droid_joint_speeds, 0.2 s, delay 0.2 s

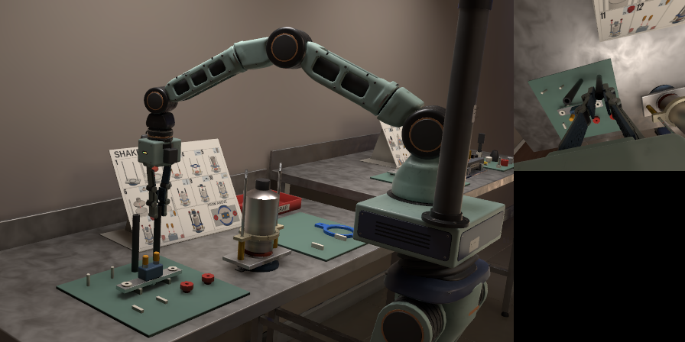R joints -17 60 3 61 -3 60 21, 642 208 153, 0 0 -100, -1 -100 0, 17. Torso joints 443. Base. Camera -506 1276 619, 60 -77 -22, -78 -63 7

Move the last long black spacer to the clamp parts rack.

[0.00, 0.04, 0.00, 0.01, 0.00, -0.04, 0.00, 0.94, 0.000, 0.000, 0.000, 0.00]
